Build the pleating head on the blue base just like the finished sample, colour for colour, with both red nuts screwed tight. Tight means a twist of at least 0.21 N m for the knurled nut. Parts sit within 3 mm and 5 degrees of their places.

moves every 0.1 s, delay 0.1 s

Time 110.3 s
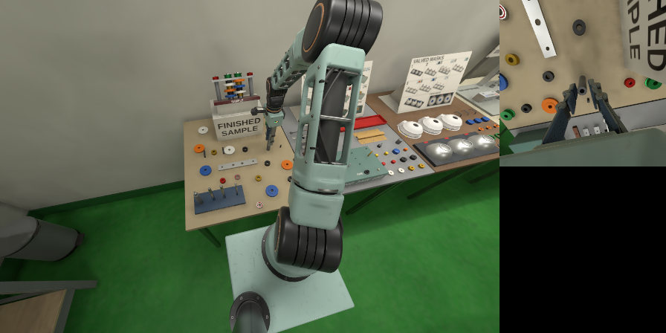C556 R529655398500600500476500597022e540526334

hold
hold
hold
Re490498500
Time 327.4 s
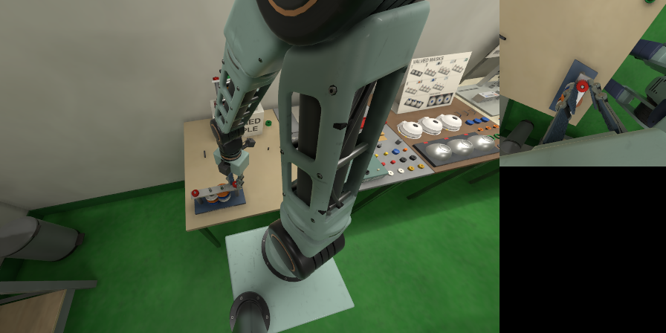C556 R490642329499600500580500440027e519499288

R504500501500555499500
R504500501500555499500
R504500500500554498500
R504500500500555498500
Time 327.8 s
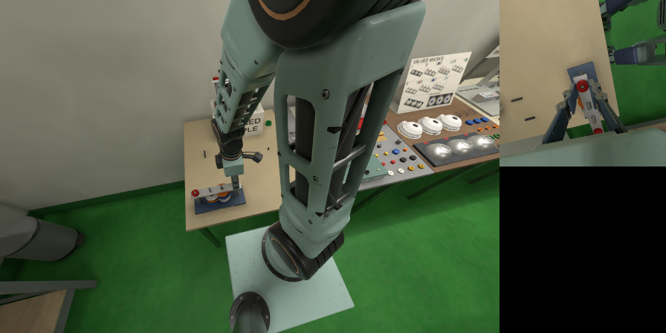C556 R490642329499600500510500401027e518499287

R504500500500555499500
R504500499500555499500
R504500499499555498500
R504500499499554499500
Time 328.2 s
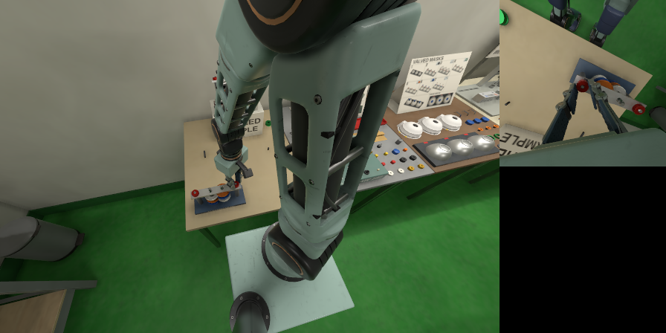C556 R490642329499600501441500419027e516499286

R504500498500555499500
R503500498500554499500
R503500498499555499500
R503500498499555499500
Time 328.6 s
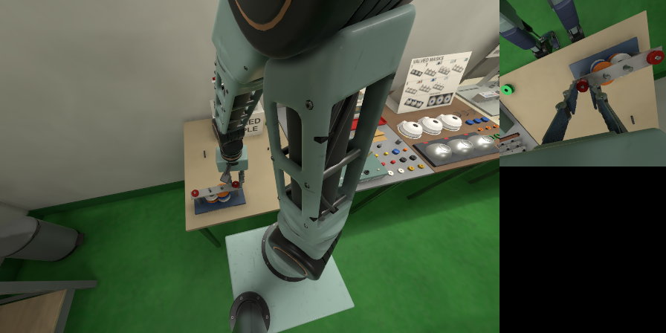C556 R490642329499600501400499498027e515499285

R502500498499555499500
R502500498499555499500e490501495
R502500498499554499500
R501500498499554498500
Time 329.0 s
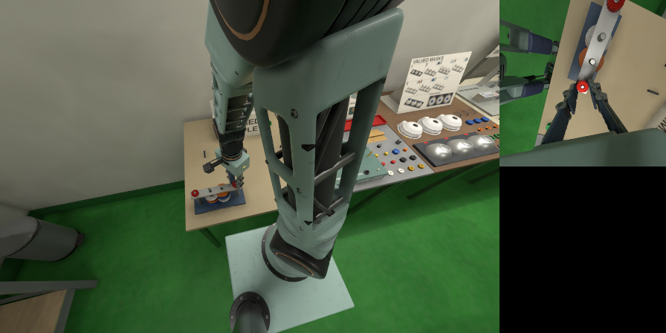C556 R490642329499600501431499572027e512500283

R501500499499555498500
R501500499499555499500
R501500499500554500500
R501500499500554499500
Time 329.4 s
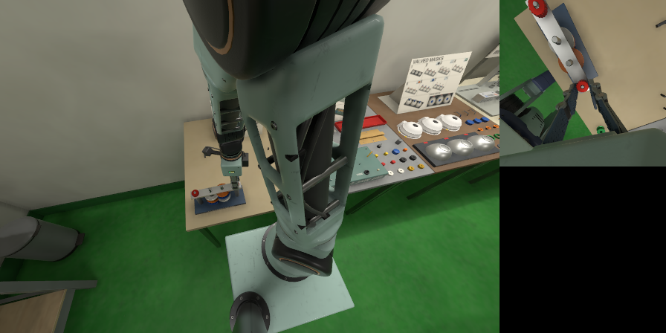C556 R490642329500600501508500600027e509500281

R501500500500554499500
R501500500500555499500
R501500500500555499500e484504492
R502501500500554499500e471508485
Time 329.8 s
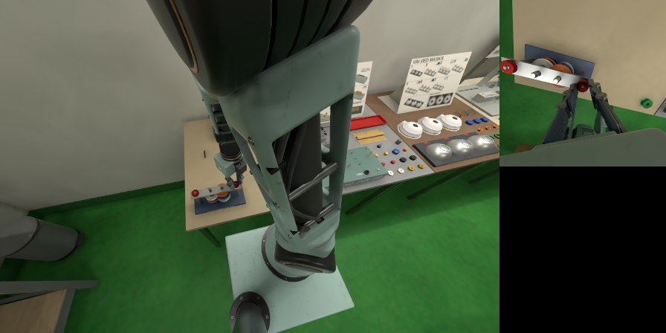C556 R490642329500600500579500561027e505501279

R502501500500552499500e458515478
R502501500500544498500e448523472
R502501501500531498500e445530471
R502500501500516498500e461523480
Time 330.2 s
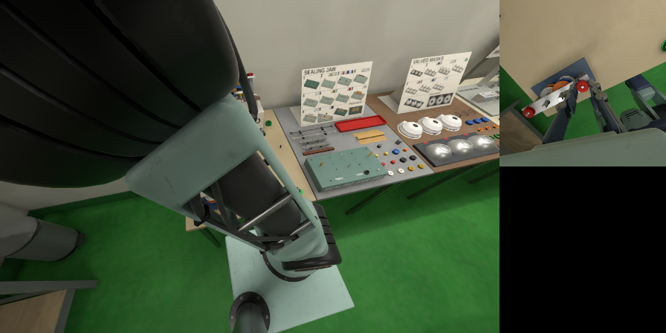C556 R490642329499600499600501495027e490507270

hold
hold
hold
R500500500500500500500
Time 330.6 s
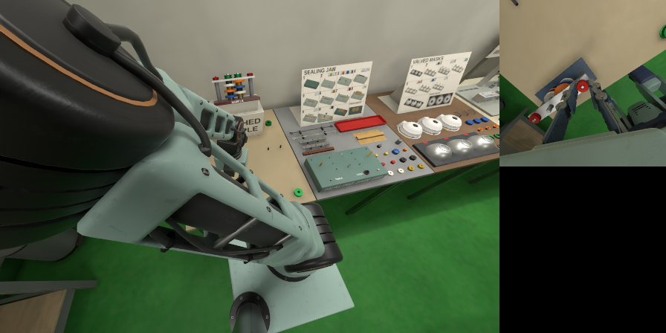C556 R490642329499600499599501486027e480512266

hold
hold
hold
R502500501500491499515e497502498
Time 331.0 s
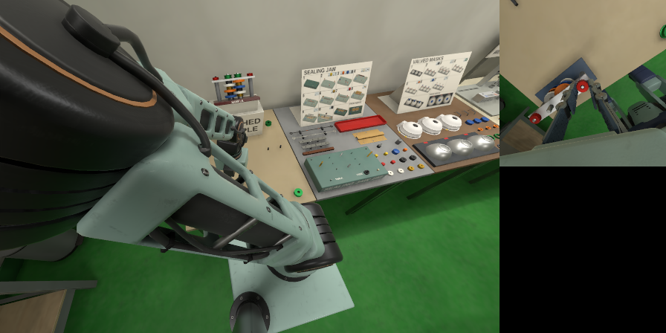C556 R490642329499600499599501486027e480512266

R502500501501481499510e496503498
R502500501500467500500
R501500500500453500500
R501500500500447501500
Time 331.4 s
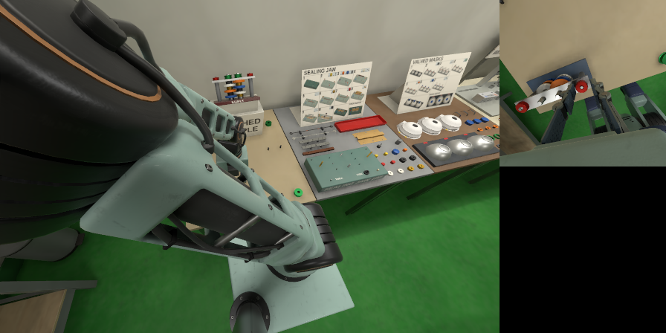C556 R490642329500600500597500524037e481512266

R500500499500447501500e530484515
R500500500500446500500
R500500500500446500500
R499500500500447501500
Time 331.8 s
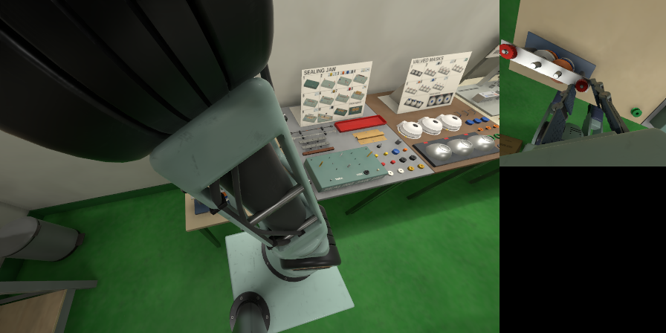C556 R490643329500600500557500582037e493505272

R500500500499446501500
R500499500499447500500
R499499500500447500500
R500500500500446501500
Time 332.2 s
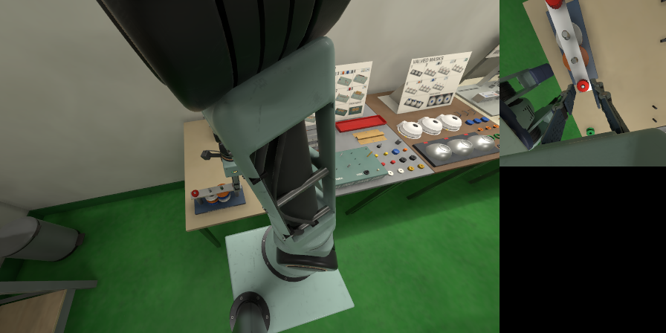C556 R490642329500600500480500598037e501502277

R501500500500447501500
R500500500500447500500
R500500500499446500500
R500500500499447501500
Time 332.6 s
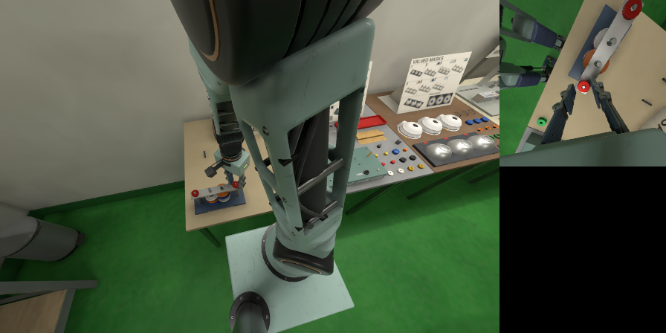C556 R490642329500600501409500542037e507500281

R500500501500448501500
R500500500500446500500
R500500500500446500500
R500500500499447501500
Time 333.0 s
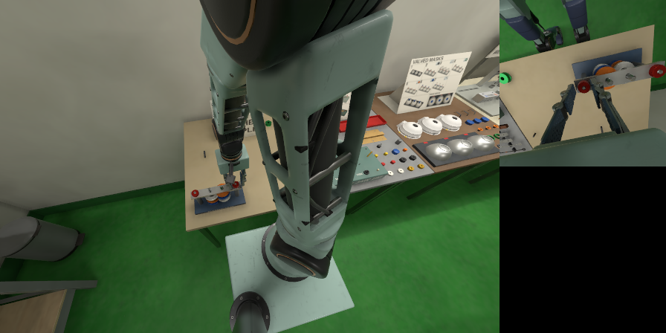C556 R490642329500600500407500463037e511500283

R500500500499446500500
R500500500500447500500e502500501
R500500500500447501500
R500500499500447501500
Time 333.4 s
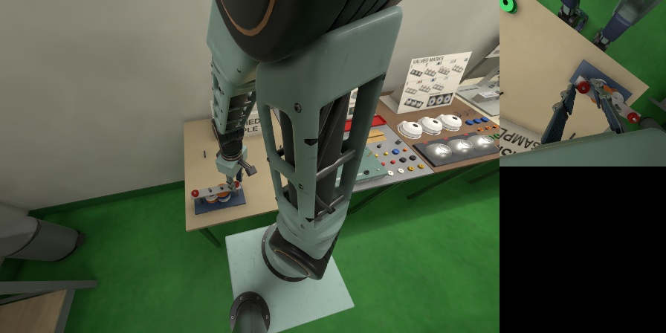C556 R490642329500600500464500407037e513500285

R500500500500446500500
R500500500500446500500
R500500500499446500500
R500500500499447500500
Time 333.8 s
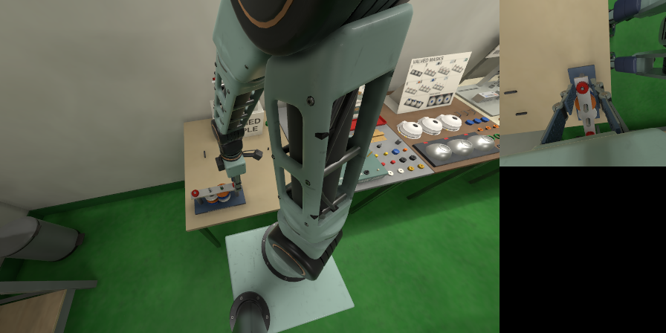C556 R490642329500600500544500410037e515500286

R500500500500446501500
R500500500500447501500
R501500500500446500500
R500500500500446500500
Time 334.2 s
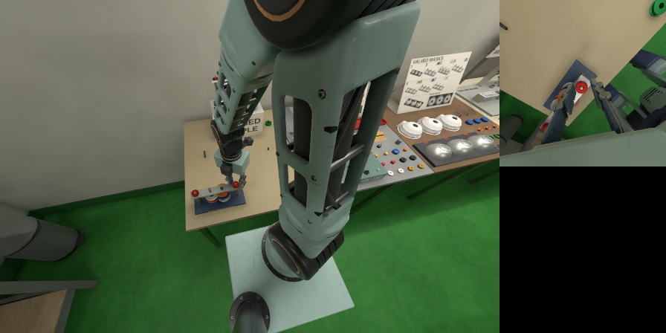C556 R490642329500600500595500470037e517500288

R500500500499448501500
R500500500499458501500e501500500
R500500501500469500500
R499500500500484500500
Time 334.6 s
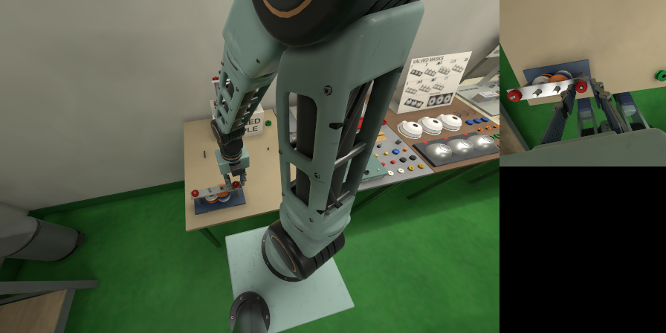C556 R490642329500600500592500539037e518499288

R500500500500495500500
hold
hold
R500500500500508500479
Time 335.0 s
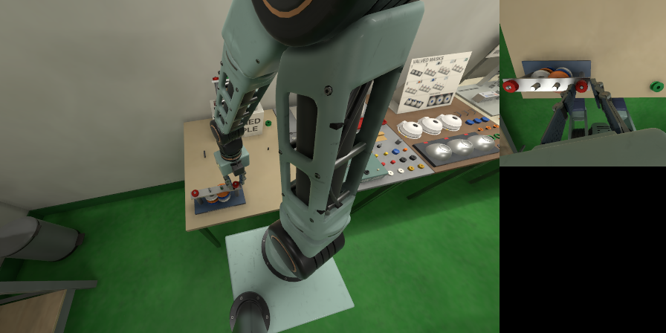C556 R490642329500600500588500548037e518500288

R500500500500519500500
R500500500500534500500
R501500501501547499500
R502500501501554499500
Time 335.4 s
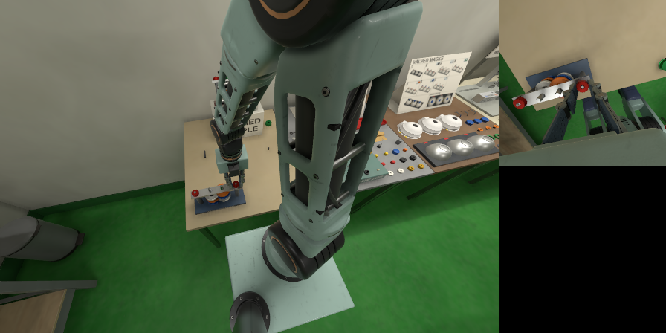C556 R490642329500600500599500512027e518500288

R503500501500555499500
R503500501500555499500
R503500501500555499500
R503500501500555499500
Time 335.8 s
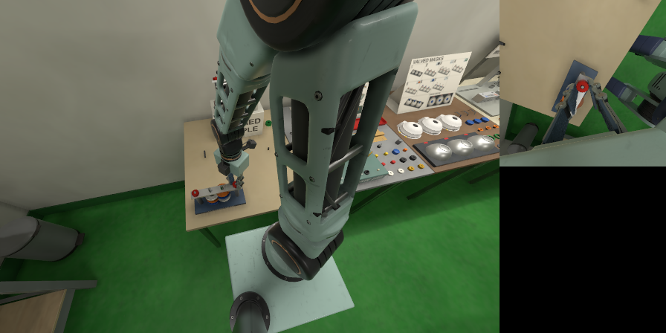C556 R490642329499600500576500435027e517500287

R504500501500555498500
R504500500500555498500
R504500500500554498500
R504500500500556498500
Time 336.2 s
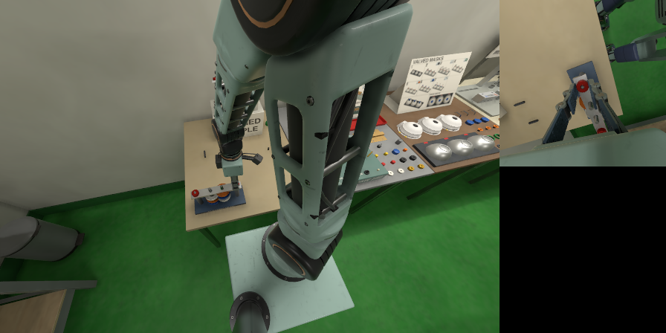C556 R490642329499600500503500400027e515500286

R504500500500555498500
R504500499500555499500
R504500499500555499500
R504500499499555499500e491501495
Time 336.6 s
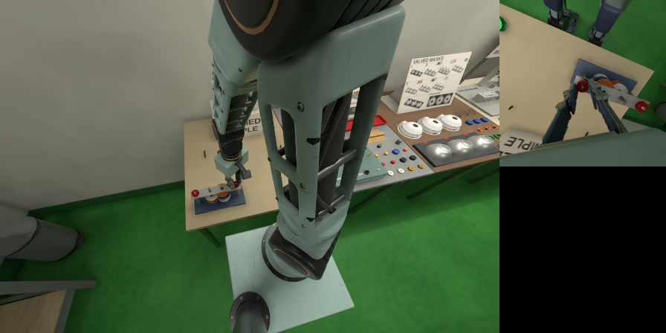C556 R490642329499600501428500431027e513500285

R503500498499554499500
R503500498499555498500
R503500498499554499500
R503500498500554499500
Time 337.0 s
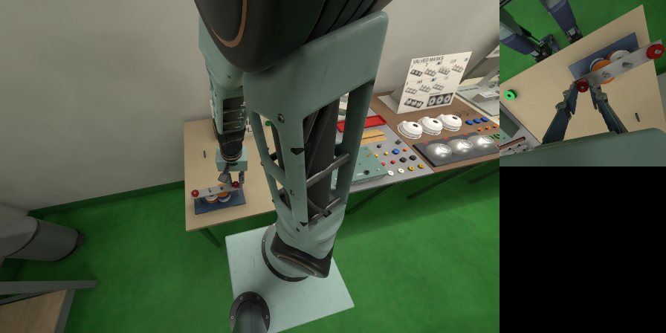C556 R490643329499600500400499506027e510500283

R502500498500555498500
R502500498499555499500
R502500498499555499500
R501500498499555499500e485503492
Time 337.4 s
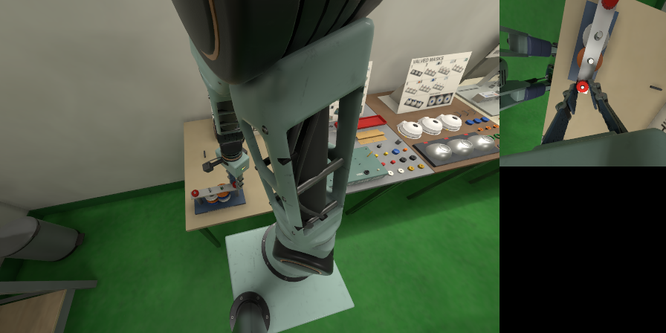C556 R490643329499600501436499577027e507500281

R501500499499555499500
R501500499499555499500
R501500499500555498500
R501500500500555498500
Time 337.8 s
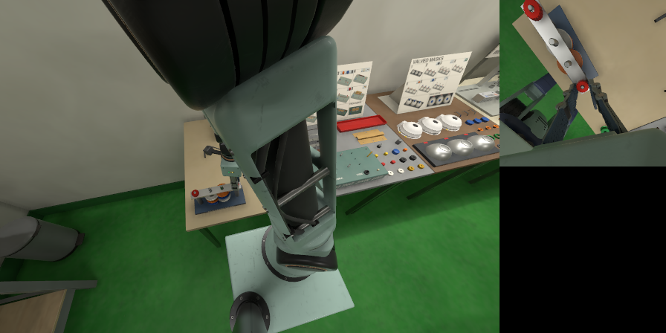C556 R490643329499600501514500599027e502502278

R501500500500554499500
R501500500500554499500
R501500501500555499500e472512486
R502500501500554499500e468516484
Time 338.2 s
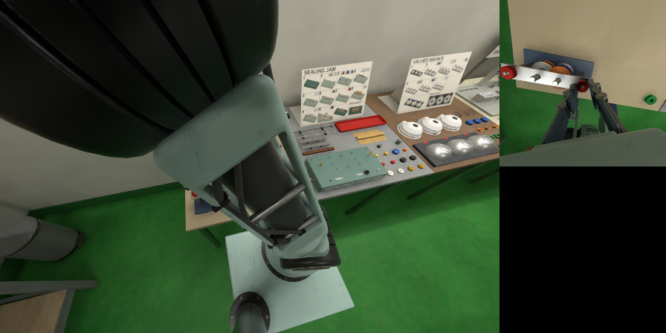C556 R490643329500600500583500556027e493505273

R502500501500552499500e456527478
R502500501500543499500e451534476
R502500501501531498500e457534480
R502500501501516498500
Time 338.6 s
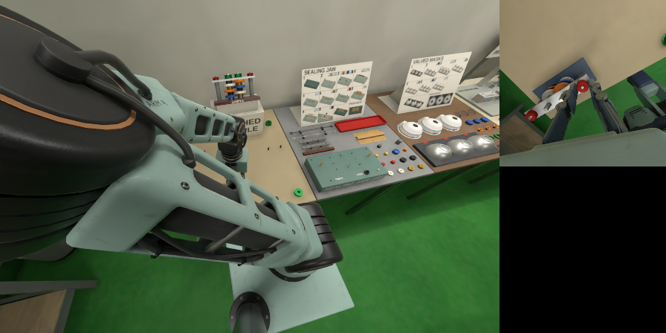C556 R490643329499600499599501489027e477515264

hold
R502500502500501499500
hold
hold
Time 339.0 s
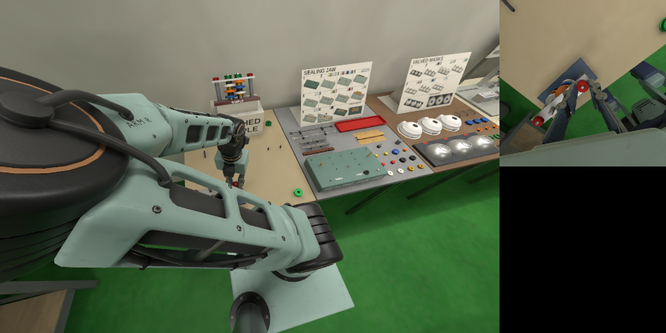C556 R490643329499600500598501479027e472519262

R500500500500500500500
hold
hold
hold
R502500501500491499515e495504498
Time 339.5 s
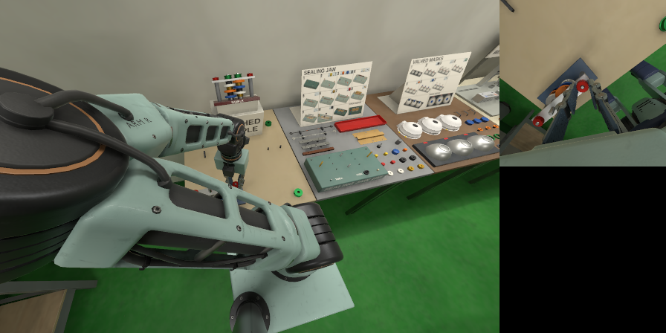C556 R490643329499600500598501479027e471519262

R502500501500481499510e494506498
R501500501500468500500
R501500501500455500500
R501500500500450500500
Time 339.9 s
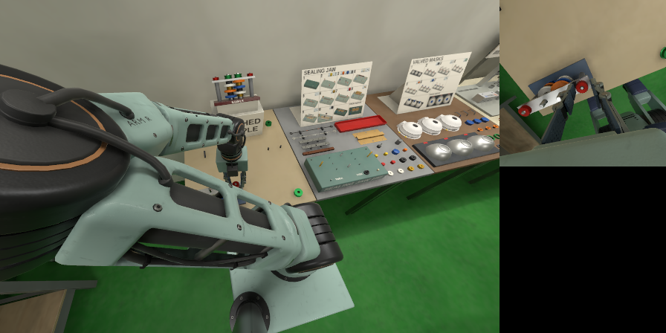C556 R490643329500600500599500517037e472519262

R500500499500449500500e530477514
R500500499500447501500
R500499500500448501500
R500500500500449500500
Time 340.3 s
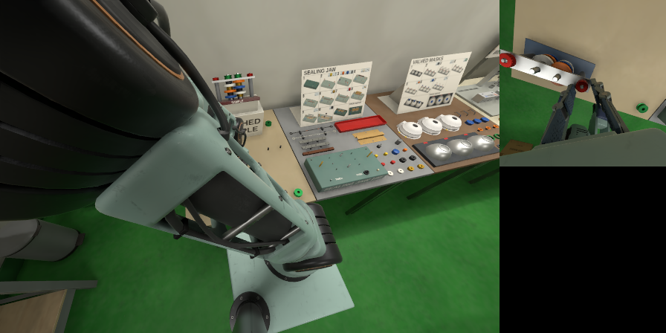C556 R490643329500600500565500576037e484510268

R500500500500448500500
R500500501500448501500
R500500500499449501500
R500500499499449500500
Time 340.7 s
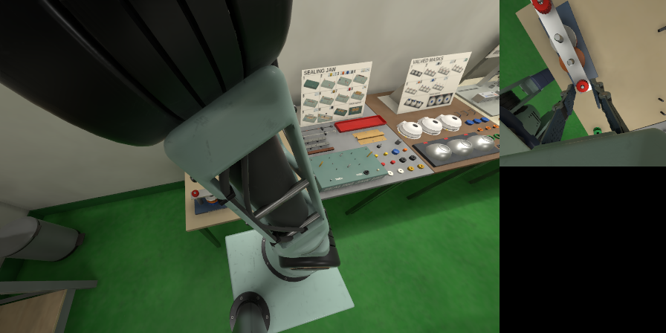C556 R490643329500600500482500598037e495504274

R500499500500448500500
R500499500500448501500e514496507
R500500500500450501500
R500501500500449500500
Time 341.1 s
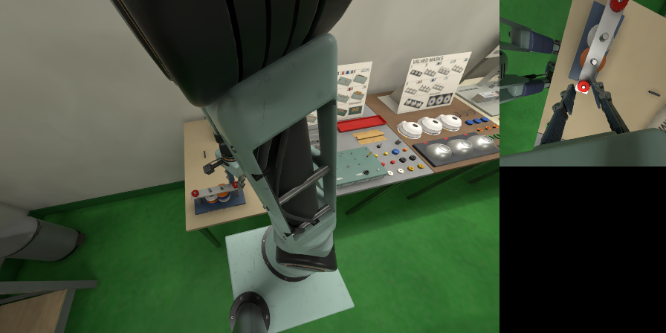C556 R490643329500600500418500557037e502502278

R500500500500448500500
R500500500499448501500
R500500500499448501500
R500500500500449500500
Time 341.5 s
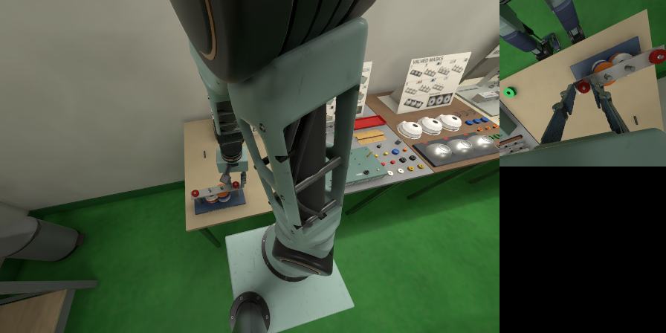C556 R490643329499600500402499481037e507501282

R500500500500449500500
R500500500500448500500
R500499501500448501500
R500500500499448501500e504500502
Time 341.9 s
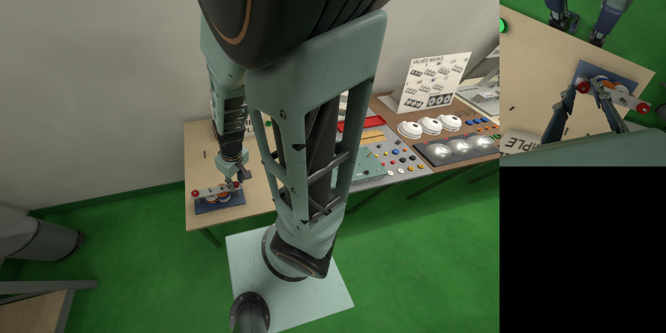C556 R490643329500600500444500417037e510500284

R500500500499449500500
R500500499500448500500
R501500500500449500500
R501500500500448500500
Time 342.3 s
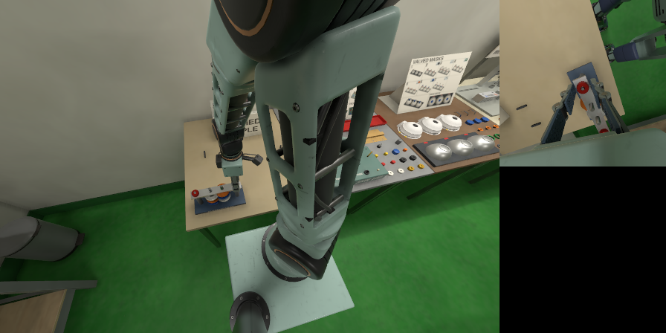C556 R490643329500600500521500402037e512500285

R499500500500449501500
R500500500499448501500
R500500500499450500500
R500500500500459500500
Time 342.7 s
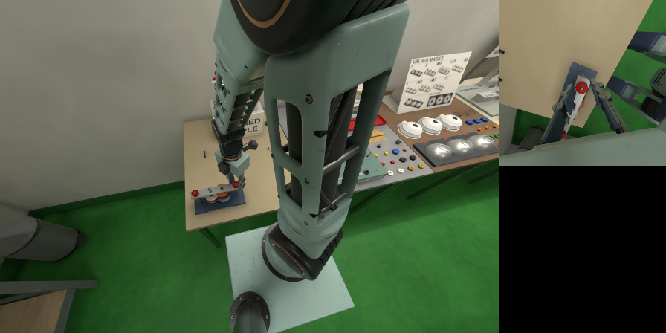C556 R490643329500600499584500445037e515500287

R500500500500470500500
R500500500500484501500
hold
R500500500500500500500
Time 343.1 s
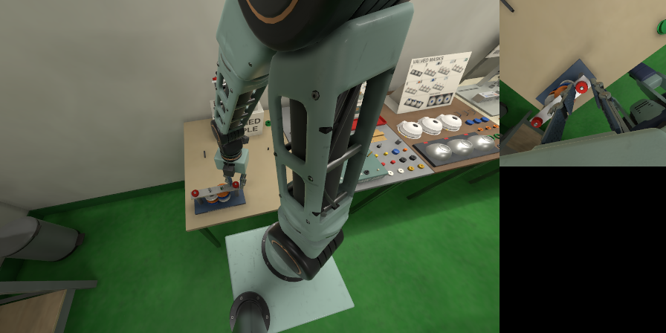C556 R490643329500600500598500480037e516500287

hold
R500500500
R500500500500502500479
R500500500500508500500
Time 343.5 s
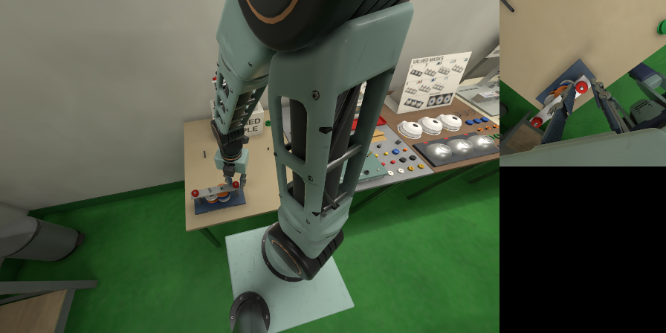C556 R490643329500600500598500480037e516500288

R500500500500517500500
R501500500500533499500
R502500499500547499500e493500496
R502500499500554499500
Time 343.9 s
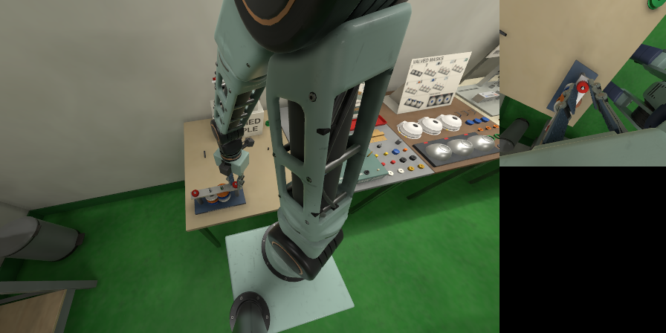C556 R490643329500600500584500446027e515500287

R502500499500555499500
R502500499500554499500
R502500499500554499500
R502500499500554499500
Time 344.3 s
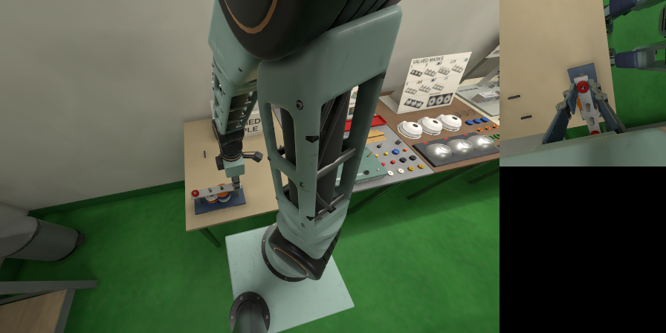C556 R490643329499600500517500401027e513500285

R502500500500554499500
R502500500500555499500e490501495
R502500500500555499500
R502500500500555499500
